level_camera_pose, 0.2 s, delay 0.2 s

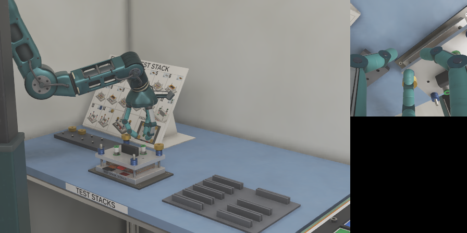R -104 547 1723, 0 100 0, -37 0 -93, 38, tips 0 -29 153, 26 15 153, -20 11 150. Base. Camera 641, 0 27 96, 100 0 0
R474637681500600500463500407038t500500500i500500500m500500500 B500500500

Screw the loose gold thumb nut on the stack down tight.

R464637676500600500464500407034t500504498i495497498m501499500
